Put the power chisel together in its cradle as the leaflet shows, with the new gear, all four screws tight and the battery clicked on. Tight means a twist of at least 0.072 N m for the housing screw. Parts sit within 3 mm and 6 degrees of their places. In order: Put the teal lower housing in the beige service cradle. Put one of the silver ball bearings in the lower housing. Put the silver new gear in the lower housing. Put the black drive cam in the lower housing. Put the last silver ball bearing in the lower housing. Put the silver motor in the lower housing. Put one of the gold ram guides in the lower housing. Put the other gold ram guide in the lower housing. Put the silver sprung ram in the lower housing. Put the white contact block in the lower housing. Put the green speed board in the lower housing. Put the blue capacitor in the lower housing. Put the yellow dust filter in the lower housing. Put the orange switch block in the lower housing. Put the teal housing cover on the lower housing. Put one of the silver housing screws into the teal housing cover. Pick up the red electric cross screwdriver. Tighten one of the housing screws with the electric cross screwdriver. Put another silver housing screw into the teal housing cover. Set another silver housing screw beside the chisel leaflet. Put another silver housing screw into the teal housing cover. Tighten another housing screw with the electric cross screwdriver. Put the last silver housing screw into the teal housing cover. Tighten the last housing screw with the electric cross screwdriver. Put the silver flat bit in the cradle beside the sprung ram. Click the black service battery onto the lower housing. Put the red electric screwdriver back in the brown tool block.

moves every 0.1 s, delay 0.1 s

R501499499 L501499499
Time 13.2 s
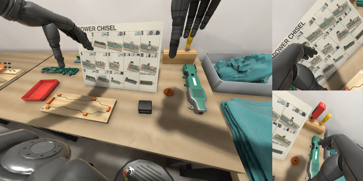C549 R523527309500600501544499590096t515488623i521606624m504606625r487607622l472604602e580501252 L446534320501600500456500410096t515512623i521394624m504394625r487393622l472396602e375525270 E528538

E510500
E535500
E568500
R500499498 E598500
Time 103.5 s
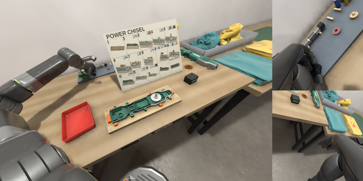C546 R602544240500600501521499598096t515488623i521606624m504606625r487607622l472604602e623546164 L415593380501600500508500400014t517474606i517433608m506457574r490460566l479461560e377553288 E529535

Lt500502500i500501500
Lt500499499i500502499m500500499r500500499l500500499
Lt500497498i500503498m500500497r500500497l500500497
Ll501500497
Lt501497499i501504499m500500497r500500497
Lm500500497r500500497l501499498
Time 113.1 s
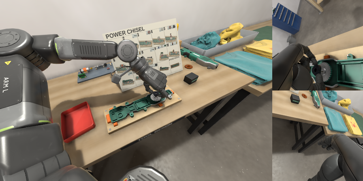C546 R602544240500600500521500598096t515488623i521606624m504606625r487607622l472604602e622546164 L514581318515598516418503557013t517473607i518435608m506455563r490457556l478458551e414521314 E529535

hold
hold
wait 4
L499499498
hold
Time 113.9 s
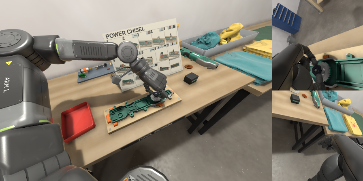C546 R602544240500600500521500598096t515488623i521606624m504606625r487607622l472604602e622546164 L514582318515598516418502557013t517473607i518435608m506455563r490457556l478458551e414521314 E529535

hold
L499501499500498500500
L499503499
L499504499500498500500t502497498
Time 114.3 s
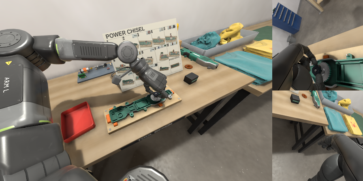C546 R602544240500600500521500598096t515488623i521606624m504606625r487607622l472604602e622546164 L514583318514598517417502556013t516473607i518435608m506455563r490457556l478458551e414521314 E529535

L499504499
L499504499
L499503499
L499502499
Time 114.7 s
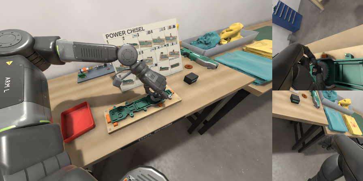C546 R602544240500600500521500598096t515488623i521606624m504606625r487607622l472604602e622546164 L514585318514598517417503555013t518473607i518435608m506455563r490457556l478458551e414522314 E529535

hold
hold
hold
Lt500498499i500502499
Lt500500501i500501500
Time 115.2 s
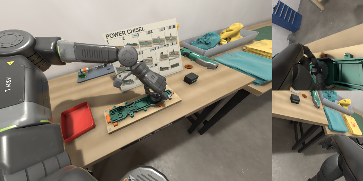C546 R602544240500600500521500598096t515488623i521606624m504606625r487607622l472604602e622546164 L514585318514598517417503555013t518473607i517435608m506455563r490457556l478458551e414522314 E529535

Lt500501500i500499500
Lt500502500i500498500
Lt500503500i500497500
Lt499504500i499495500m500501502r500501501l500501501
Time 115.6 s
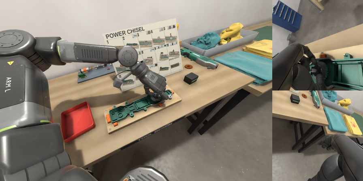C546 R602544240500600501521500598096t515488623i521606624m504606625r487607622l472604602e622546164 L514585318514598517417502555016t518475607i517433608m506455563r490457556l478458551e414522314 E529535

Lt499505500i499494500m500501505r500501502
Lm500500506r500502506l501502505
Lm500500506r500501504l501501503
Lm500500506r500503504l501501506
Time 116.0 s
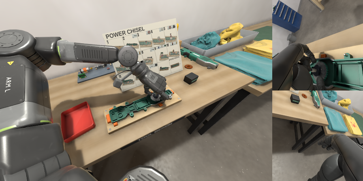C546 R602544240500600501521500598096t515488623i521606624m504606625r487607622l472604602e622546164 L514585318514598517417502555024t517480607i516427608m506455569r490459561l479460555e414522314 E529535

Lm500501505r500501505
Ll500501504
Lr500499503
Lm500500501
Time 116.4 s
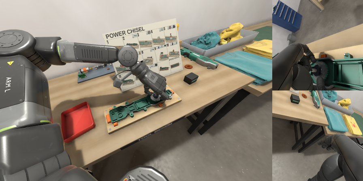C546 R602544240500600501521500598096t515488623i521606624m504606625r487607622l472604602e622546164 L514585318514598517417502555023t517480607i516427608m506456573r490460566l479461560e414522314 E529535

Lm500500501
L499497500m500500502
L498494500
L498491500
L499488499m500500499
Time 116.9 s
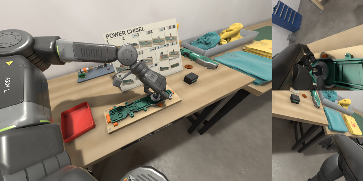C546 R602544240500600500521500598096t515488623i521606624m504606625r487607622l472604602e622546164 L513583319514598517417502555023t517480607i516427608m506456575r490460566l479461560e414521314 E529535

L500488499
L500490499
L496490499498499501500
L492486500495497503500
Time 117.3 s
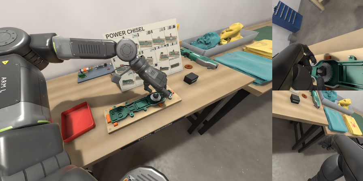C546 R602544240500600501521500598096t515488623i521606624m504606625r487607622l472604602e622546164 L513579318513598516416503555023t517480607i516427608m506456574r490460566l479461560e413520313 E529535

L487480500492494505500
L483474499490491508500
L476474498490489508500t500498499i500502499
L466478499492486506500t500495499i500504499m500500498r500500499l500499499
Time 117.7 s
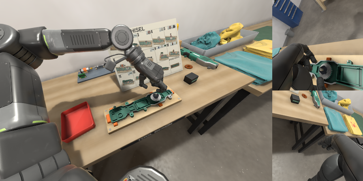C546 R602544240500600501521500598096t515488623i521606624m504606625r487607622l472604602e622546164 L506570318503600504410501545023t517480607i517427608m506456574r490460566l479461560e410517310 E529535

L455484498494484503500t500499500i500501500m499500500r500500501l501500500
L450489496497483501500t500497499i500502499m500500499r500500499l501500499
L448493496499484501500t500501500i500501500m500500501r500500501l500500501
L447493497500484501500t500498499i500503499m500500499r500500499l500500499
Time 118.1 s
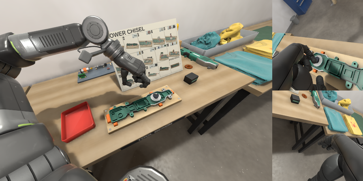C546 R602544240500600501521500598096t515488623i521606624m504606625r487607622l472604602e623546164 L487565316501600499402501522018t517476606i517430607m506456573r490460565l479461559e392525299 E529535

L447492498500483501500t500501501i500499501m500500501r500500501l500500501
L447491498500483501500i500499501
L448492502500483501500
L449494510500483501500
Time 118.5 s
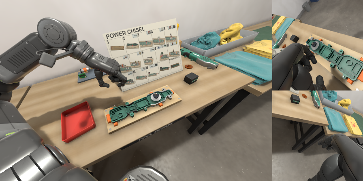C546 R602544240500600501521499598096t515488623i521606624m504606625r487607622l472604602e623546164 L465562315501600499400501498019t517477607i517430608m506456574r490460566l479461560e378547289 E529535

L452496520500484501500e492538488
L455496528500486501500
L458497532500486502500
L459498534500486502500
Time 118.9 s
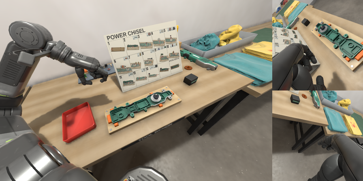C546 R602545241500600501521499598096t515488623i521606624m504606625r487607622l472604602e623547164 L447562326502600499403501476019t517477607i517430608m506456574r490460566l479461560e376561285 E529535

L460498536501486501500
L462499537501486501500
L469502539501487501500
L480505544501489501500
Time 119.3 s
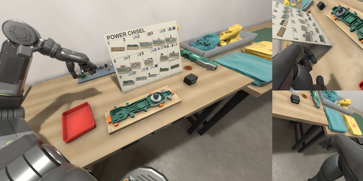C546 R602545241500600501521499598096t515488623i521606624m504606625r487607622l472604602e623547164 L431562340502600499409501458019t517477607i517430608m506456574r490460566l479461560e376563285 E529535

L491508548501491502500
L499511550501492502500
L504513552501493501500
L506514553501493500500e512461517
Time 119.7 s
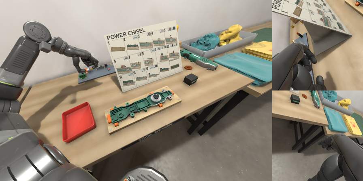C546 R602545241500600501521499598096t515488623i521606624m504606625r487607622l472604602e623547164 L430567363501600498416500446019t517477607i517430608m506456574r490460566l479461560e378551288 E529535

L507513553502494500500
L507512552502494501500
L508511551502493501500
L508516550502493500500
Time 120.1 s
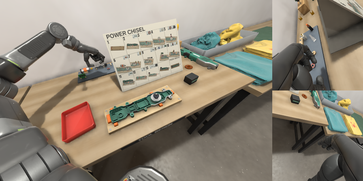C546 R602544241500600501521499598096t515488623i521606624m504606625r487607622l472604602e623546164 L432572383501600498421500439019t517477607i517430608m506456574r490460566l479461560e387534297 E529535

L510525545502495500500
L512535535
L512536523501499501500
L510529513
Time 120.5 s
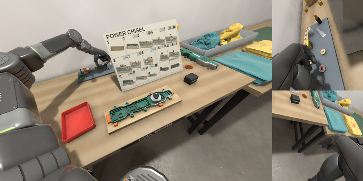C546 R602544240500600500521500598096t515488623i521606624m504606625r487607622l472604602e623546164 L435584395500600498423499436019t517477607i517430608m506456574r490460566l479461560e398533308 E529535

L507517506
hold
L501500500
hold
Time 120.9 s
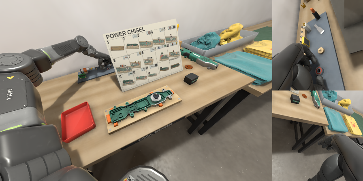C546 R602544240500600500521500598096t515488623i521606624m504606625r487607622l472604602e623546164 L437589397500600499423500436019t517477607i517430608m506456574r490460566l479461560e400534310 E529535

hold
hold
hold
L501498499
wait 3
L499500501501500499500
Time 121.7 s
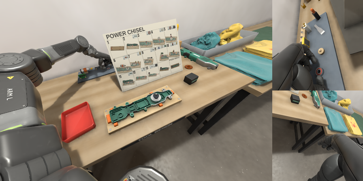C546 R602544240500600500521500598096t515488623i521606624m504606625r487607622l472604602e623546164 L437589397500600499423500436019t517477607i517430608m506456574r490460566l479461560e400534310 E529535

L497502502
L497505502
L499507500
L500506499
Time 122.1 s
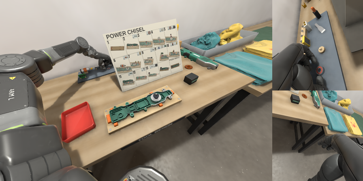C546 R602544240500600500521500598096t515488623i521606624m504606625r487607622l472604602e623546164 L437591398501600500423501436019t517477607i517430608m506456574r490460566l479461560e400535310 E529535

L500504499
L500503499
L500502499
hold
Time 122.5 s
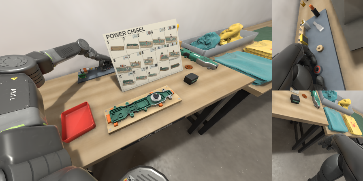C546 R602544241500600500521500598096t515488623i521606624m504606625r487607622l472604602e623546164 L437593398501600500423501436019t517477607i517430608m506456574r490460566l479461560e400536310 E529535

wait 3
L499500499
hold
hold
Lt501495500i500505500
hold
hold
Li500505500
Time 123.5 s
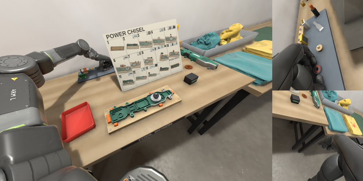C546 R602544241500600500521500598096t515488623i521606624m504606625r487607622l472604602e623546164 L437593398501600500423501436013t517473607i517434607m506456574r490460566l479461560e400536310 E529535

Lt500498500
Lt500498500i500505500
Li500500501
Lt500499499i500502499r500500499l500500499
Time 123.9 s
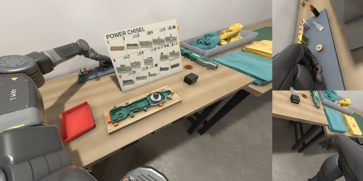C546 R602544241500600500521500598096t515488623i521606624m504606625r487607622l472604602e623546164 L437593398501600500423501436010t517472607i518437608m506456574r490460566l479461560e400536310 E529535

Lt500497498i500504498m500500497r500500497l500500497
L500499499i501504498l501500497
L500498499t501496499i501505499m500500497r500500497
L500496499m500500497r500500497l501499497
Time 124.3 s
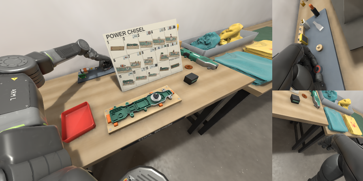C546 R602544240500600500521500598096t515488623i521606624m504606625r487607622l472604602e623546164 L437593398501600500423501436008t518470606i518438607m506456571r490460564l479461557e400536310 E529535

L500494499i501505499m500500497
L501493499t500496498m500500497r500500497l500500498
L501492499i500506498m500500497r500500497l500500498
L501490499m500500497l500500498
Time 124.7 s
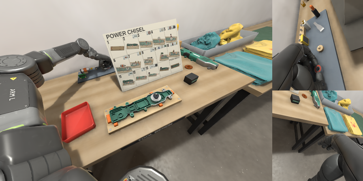C546 R602544240500600500521500598096t515488623i521606624m504606625r487607622l472604602e623546164 L437591398501600500423501436006t519469606i518439608m506456567r490460560l479460554e400535310 E529535

L500489499i501506497m500500497r500499497l500499498
L500488499
L500487499t499497499m500499498l500499499
L500485500
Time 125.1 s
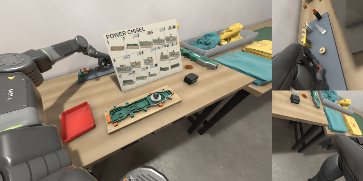C546 R602544240500600500521500598096t515488623i521606624m504606625r487607622l472604602e623546164 L437587398501600500423501436006t519469606i518439608m506456564r490459557l479459552e400534310 E529535

L499484500m500499498r500499499l500499499
L499486499
hold
L500497499r499499499
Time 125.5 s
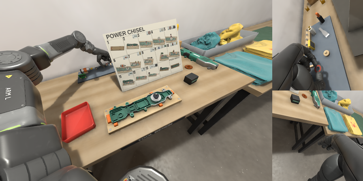C546 R602544240500600500521500598096t515488623i521606624m504606625r487607622l472604602e623546164 L437582398501600500423501436007t519469607i518439608m506455562r490458556l478458551e401532310 E529535

hold
hold
hold
L494490492500501500500
